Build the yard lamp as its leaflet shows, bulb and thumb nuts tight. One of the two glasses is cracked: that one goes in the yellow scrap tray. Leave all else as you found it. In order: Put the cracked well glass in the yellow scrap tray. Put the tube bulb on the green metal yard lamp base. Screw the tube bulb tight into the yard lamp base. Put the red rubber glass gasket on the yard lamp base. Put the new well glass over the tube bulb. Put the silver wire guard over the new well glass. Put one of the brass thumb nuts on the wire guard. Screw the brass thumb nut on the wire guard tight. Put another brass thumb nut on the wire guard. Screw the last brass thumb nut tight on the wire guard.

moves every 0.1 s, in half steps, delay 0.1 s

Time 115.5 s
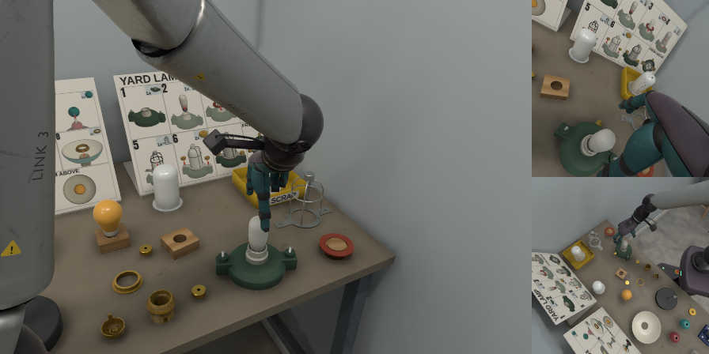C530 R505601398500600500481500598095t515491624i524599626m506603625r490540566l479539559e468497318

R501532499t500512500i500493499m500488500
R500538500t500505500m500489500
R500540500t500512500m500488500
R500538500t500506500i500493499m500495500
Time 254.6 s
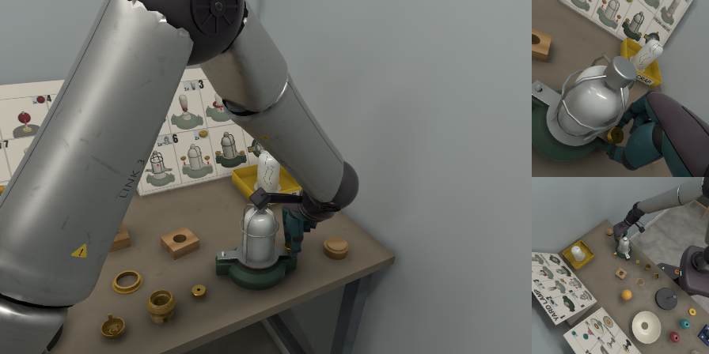C530 R522625401500600500482500598017t514523625i516567626m507544570r490541562l479540557e486509333

Rt485506500i514494500
Rt489508500i510492500
Rt497509500i503492499
Rt505510499i497490498
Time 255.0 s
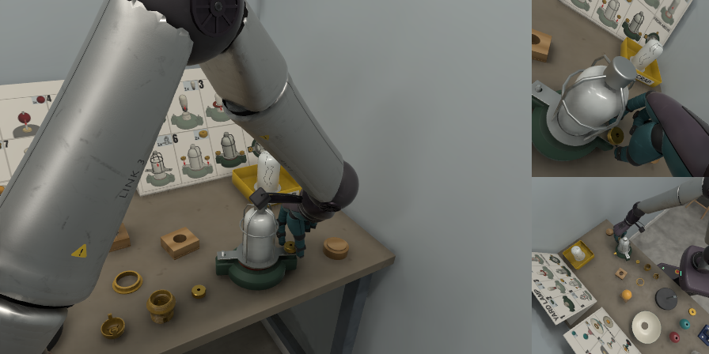C530 R522625401500600500482500598006t499530625i531559626m507544570r490541562l479540557e486509333

Rt509511499i494490497
Rt509506500
Ri494493498
Rt509504500i495494498
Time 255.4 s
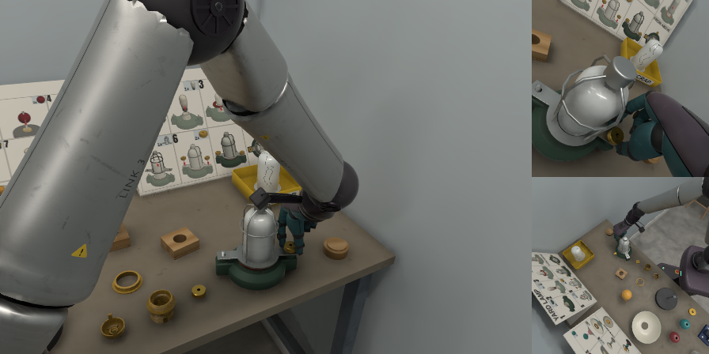C530 R522625401500600500482500598002t502533625i529557625m507544570r490541562l479540557e486509333

Rt510505499i494494498
Rt511505498i494494497
Rt511506498i493494497
Rt511508498i494493497
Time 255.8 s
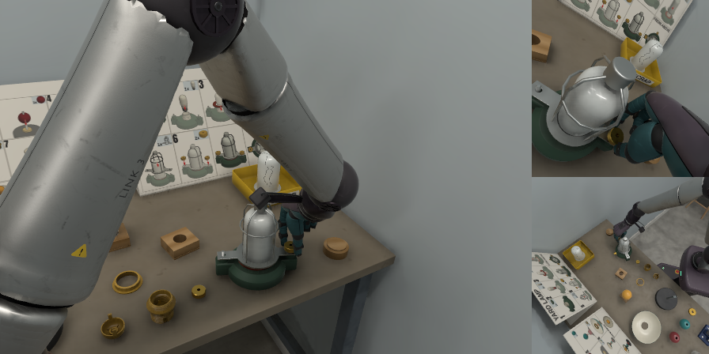C530 R522625402500600500482500598007t506529625i524560626m507544570r490541562l479540557e486509333

Rt510509498i495492497
Rt509510497i497491497
Rt504499500i497501500
Rt502496500i498504500
